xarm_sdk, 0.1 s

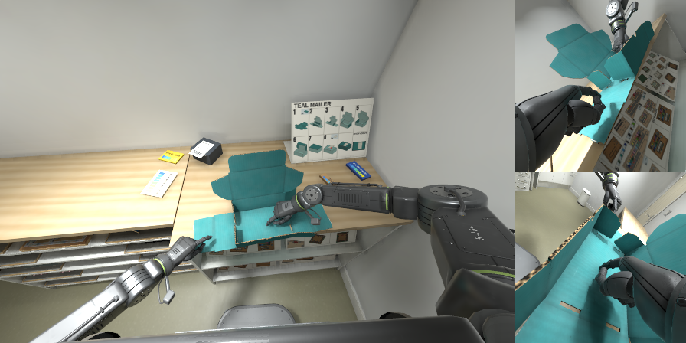R 434 -113 868, 0 3 -100, 4 100 3, 0, tips 28 65 79, 24 92 102, 4 33 54, -9 32 49, -18 31 46. L 341 191 879, 32 -25 -91, -72 56 -41, 0, tips 27 -66 80, 25 -92 102, 5 -34 54, -8 -31 50, -18 -31 46. Base. Head -3 48. Camera 129 -4 1511, 67 -4 -74, -5 -100 0
right.set_servo_cartesian([433.8, -112.9, 867.6, 178.3, -0.1, 177.9])
right.set_gripper_position(0)
right.move_thumb(27.5, 65.4, 79.4)
right.move_index(24.0, 92.3, 102.4)
right.move_middle(4.4, 33.4, 54.2)
right.move_ring(-8.6, 31.6, 49.2)
right.move_little(-18.0, 31.5, 45.8)
left.set_servo_cartesian([341.5, 190.5, 878.7, -155.8, -0.1, -127.5])
left.set_gripper_position(0)
left.move_thumb(27.3, -65.5, 79.5)
left.move_index(24.6, -92.5, 101.6)
left.move_middle(4.8, -34.0, 53.6)
left.move_ring(-8.4, -31.4, 49.6)
left.move_little(-18.1, -31.0, 46.1)
base.move(0.0, 0.0, 0.0)
head.move(-3.0, 48.0)

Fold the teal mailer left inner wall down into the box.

right.set_servo_cartesian([433.8, -115.1, 860.0, 180.1, 0.0, 178.0])
right.move_thumb(27.6, 65.7, 79.4)
right.move_index(22.4, 83.6, 105.2)
right.move_middle(4.4, 33.4, 54.1)
right.move_ring(-8.6, 32.5, 49.1)
right.move_little(-17.8, 31.3, 46.4)
left.set_servo_cartesian([316.0, 191.9, 869.6, -148.5, 0.8, -120.3])
left.move_thumb(27.2, -65.2, 79.5)
left.move_ring(-8.5, -31.4, 49.6)
left.move_little(-18.0, -31.0, 46.3)
base.move(0.1, -0.1, 0.0)
head.move(-3.1, 48.0)
